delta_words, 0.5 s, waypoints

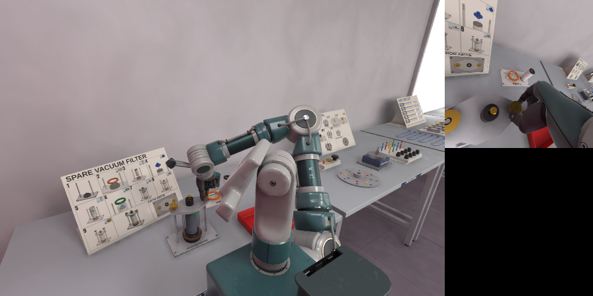R -71 477 722, 0 100 -1, 14 1 99, 8, tips 22 34 123, 14 70 124, 6 45 63, -10 42 56, -22 42 51. Base. Camera 657, -1 37 93, 100 2 0

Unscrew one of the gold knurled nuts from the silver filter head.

R up 1 away 4 ccw 44 tipleft 1 close 8t499545471i511449470m500500500r500500500l500500500 B500500500
